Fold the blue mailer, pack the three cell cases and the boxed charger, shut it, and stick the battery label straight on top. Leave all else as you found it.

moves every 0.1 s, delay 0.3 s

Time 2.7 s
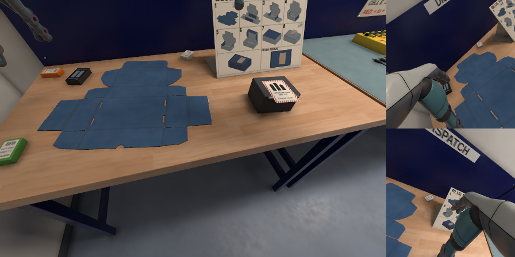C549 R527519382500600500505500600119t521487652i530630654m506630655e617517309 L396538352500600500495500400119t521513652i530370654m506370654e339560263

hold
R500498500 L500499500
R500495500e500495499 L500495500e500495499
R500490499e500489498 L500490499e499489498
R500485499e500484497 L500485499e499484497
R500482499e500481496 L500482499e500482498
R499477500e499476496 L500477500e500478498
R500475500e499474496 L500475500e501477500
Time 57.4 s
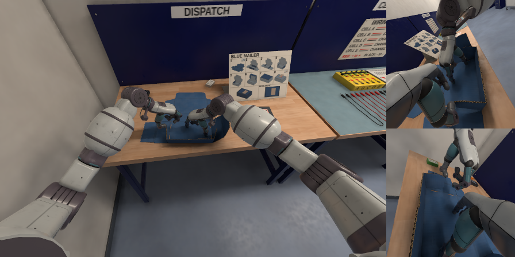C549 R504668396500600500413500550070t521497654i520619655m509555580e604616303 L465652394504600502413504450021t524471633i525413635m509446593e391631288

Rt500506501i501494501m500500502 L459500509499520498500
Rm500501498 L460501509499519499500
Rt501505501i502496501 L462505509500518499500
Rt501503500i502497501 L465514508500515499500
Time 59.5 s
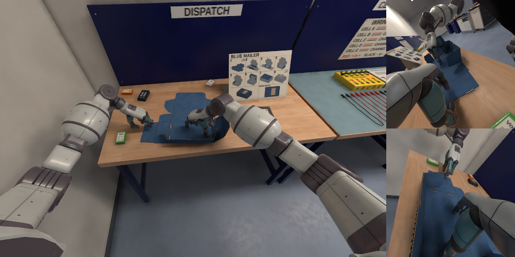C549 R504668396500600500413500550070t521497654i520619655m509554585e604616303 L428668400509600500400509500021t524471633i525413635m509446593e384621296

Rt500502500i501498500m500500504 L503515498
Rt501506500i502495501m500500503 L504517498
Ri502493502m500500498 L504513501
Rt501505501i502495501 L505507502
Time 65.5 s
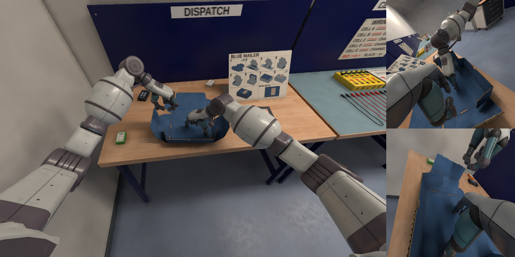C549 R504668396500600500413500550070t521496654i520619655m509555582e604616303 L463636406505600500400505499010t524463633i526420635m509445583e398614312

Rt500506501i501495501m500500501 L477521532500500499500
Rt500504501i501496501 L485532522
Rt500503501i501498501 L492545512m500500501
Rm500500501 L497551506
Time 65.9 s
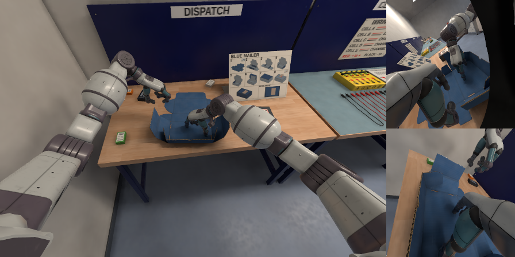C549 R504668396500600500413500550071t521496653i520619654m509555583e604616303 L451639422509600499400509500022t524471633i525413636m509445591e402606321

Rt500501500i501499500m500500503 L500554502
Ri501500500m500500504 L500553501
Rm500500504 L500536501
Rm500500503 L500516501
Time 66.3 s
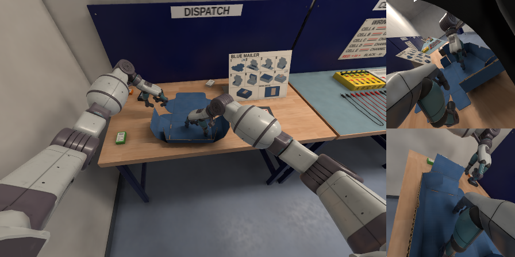C549 R504668396500600500413500550070t521496654i520619655m509555584e604616303 L448656426509600499400509500021t524471633i525413636m509446593e406608322

Rt501500500m500500502
Ri501500500m500500502
hold
Rm500500502
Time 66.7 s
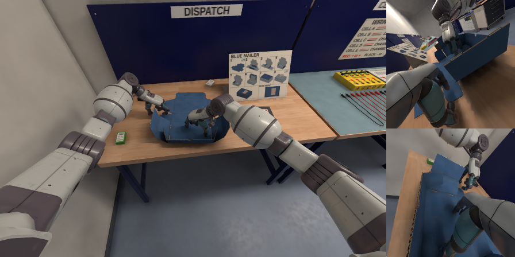C549 R504668395500600500413500550070t521496653i520619654m509555588e604616303 L447668426509600500400509500021t524471633i525413636m509446593e408610321

R502518498 L502506503
R502519498 L504513503
R502520498 L506518503
L504517503
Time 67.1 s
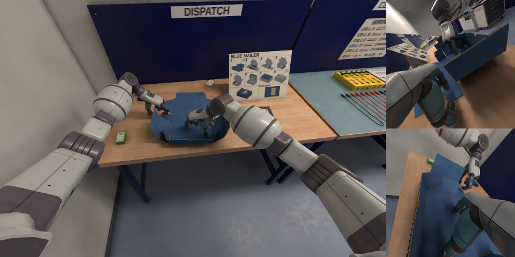C549 R504668396500600500413500550071t521496653i520619654m509554591e604616303 L448668426508600500400508500021t524471633i525413636m509446593e408610321

L504512503
L506506503
L508504502
L509504502i499498501
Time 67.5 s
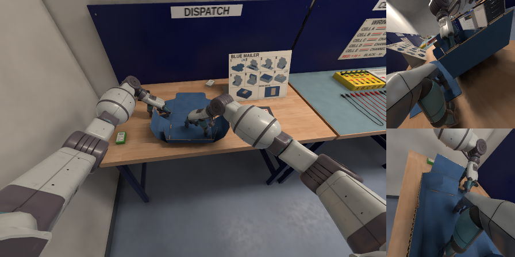C549 R504668396500600500413500550071t521496653i520619654m509555591e604616303 L449673426509600500400509500021t524471633i525413635m509446593e411610322

R502520498 L509504502t499500501
L509504502i499497501
L508503502500500499500
L507501502500500498500
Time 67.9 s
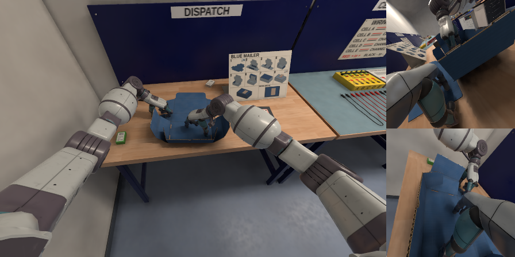C549 R504668396500600500413500550071t521496653i520619654m509555591e604616303 L452673427508600500400508500021t524471633i525414635m509446593e412610323

L506497502500500497500i500500499
L506493503500500495500t500497498i500501499
L507487503500500494500
L509483502500501494500t500494497i500501500
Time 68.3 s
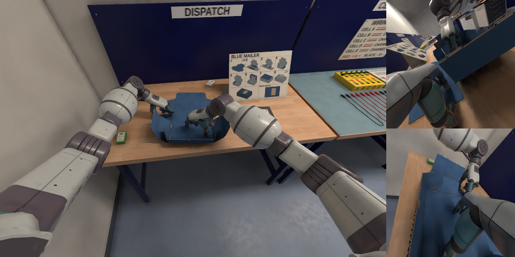C549 R504668396500600501413500550071t521495653i519618654m509555591e605617303 L454672426510599500401510499025t524474635i525412635m509446593e413611322

L512482502500501494500t500493497
L517482502499500493500t500493497
L521483502499500494500t500492497
L526486501499501494500
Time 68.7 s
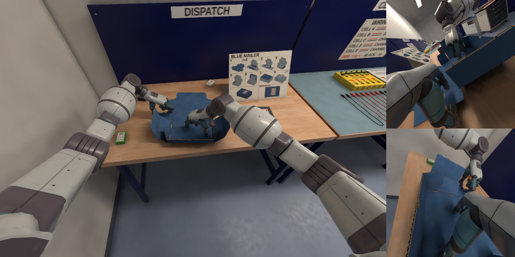C549 R504668396500600501413499550071t521494653i519618654m509555591e605617303 L456665427518598501402518500025t524475634i525413635m509446593e412611322

L530491501499501493500t500493498
L532496502499500493500
L533501502499500494500t501498501
L533507502t501501502
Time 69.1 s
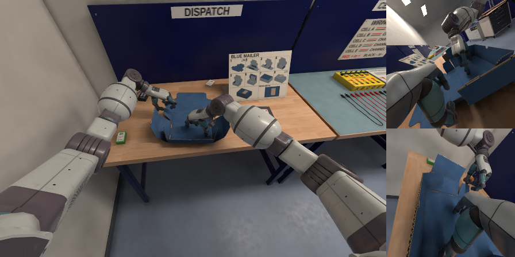C549 R504669396500600501414500550071t521495653i519619654m509555591e604617303 L464656427526597501403526500018t523467630i525413635m509446593e414612323

L532513502500500497500t501504504
L529520502t501505504
L524523502500500498500t500505504
L519527502500500498500t500504503
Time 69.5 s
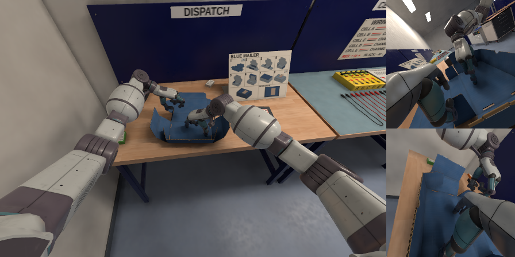C549 R504668396500600500413500550071t521495653i519619654m509555591e604617303 L477657427531595500405531499016t524466631i525413635m509446593e420614322

L507520502500500500500t500504502e504500501
L492500502500500506500t500503501
L478484503499500511500
L475487503497500514500
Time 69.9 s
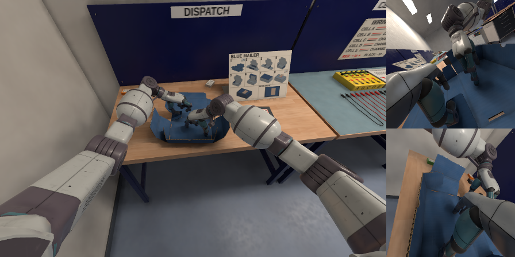C549 R504668396500600500413500550071t521495653i519619654m509555591e604617303 L485666426533594500406533500021t525471635i525413635m509446593e426615323

L475498504496500516500t500499499
L477501506495501516500
L477502506495501514500t499495498i500503500
L479503505497500510500t500494499i501505500
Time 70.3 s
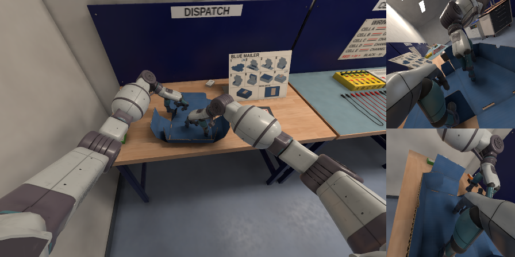C549 R504668396500600501413500550071t521495653i519619654m509555591e604617303 L475661427515599498401515499023t525472635i525413635m509446593e420611325

L483504503498500506500
L486502503i500505500
L490501503t500499500i500504500
L494503502t499499500i500504500
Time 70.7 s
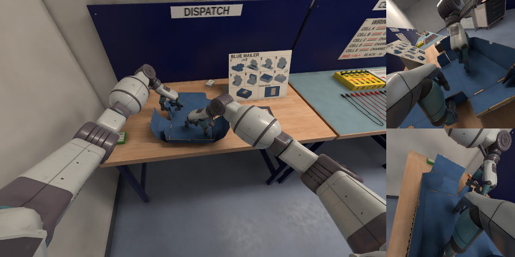C549 R504668396500600500413500550071t522495653i520619654m509555591e604617303 L466661428500600493400500499015t524467633i526417635m509446593e418605328

Lt500498500i501505500
Lt500497500
Lt500496500i500504501
Lt500496500i500504501
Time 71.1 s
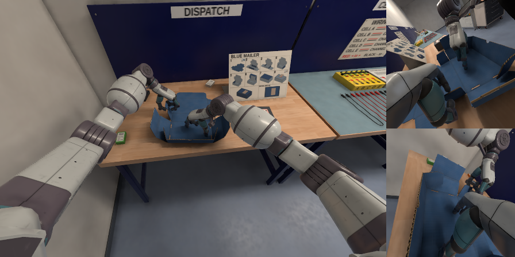C549 R504668396500600501413500550071t521495653i519619654m509555591e604617303 L463661428500600493400500499011t524465633i526422635m509446593e417605328

Li500505500
Lt500497500i501506500
Lt500496500i501506500
Lt500496500i501505500
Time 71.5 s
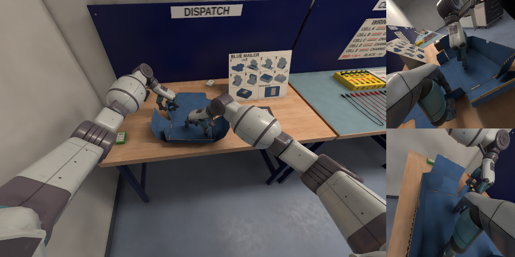C549 R504668396500600501413500550071t521495653i519619654m509555591e604617303 L463661428500600493400500499004t524461633i527427636m509446593e417605328

Lt500495500i500504500
Lt500495500
Lt500498499i500503499
L500504502t501492495i502509494m500500497
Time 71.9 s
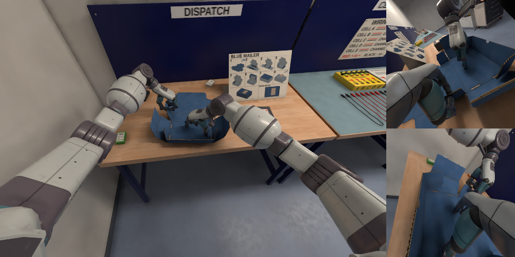C549 R504668396500600501413500550071t522495653i519619654m509555591e604617303 L463661428500600493400500499000t524457634i528433636m509446593e417605328

Lt502487492i503515490m500501496
Lt503484491i504516489
Lt502484491i503517489m500500496
Lt502484492m500500496
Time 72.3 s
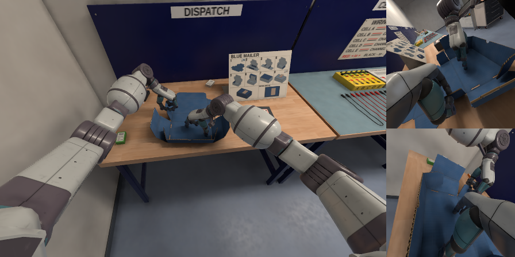C549 R504668396500600501413500550071t521495653i519619654m509555591e604617303 L463661428500600493400500499000t524456633i528434636m509446591e417605328

Lm500500496
Lm500500496
L500500498500500501500
L503497493501501501500m500500496
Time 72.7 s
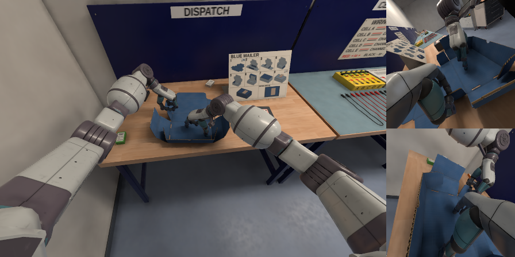C549 R504668396500600500413500550071t522495653i520619654m509555591e604616303 L463661428500600493400500500000t525454633i528434636m509446585e418605328

L504495486502501501500
L503494481503500500500m500499497
L502496477503500500500
L503499475502500500500
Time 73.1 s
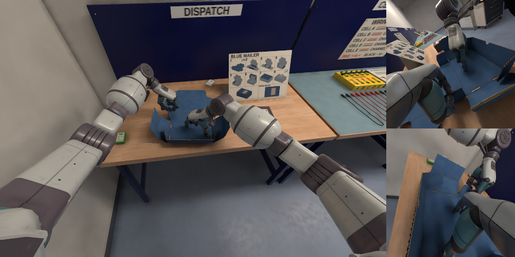C549 R504668396500600500413500550072t522495653i520619654m509555591e604617303 L465659425500600495400500500000t525453633i528434636m509446581e415608325

L504503474502500500500
R502518498t500502500i501502500m500500501 L505507475502500500500
R502504498t500501500 L504511477502501500500
R501486499t500503500i501498500m500500502 L502513481501501500500
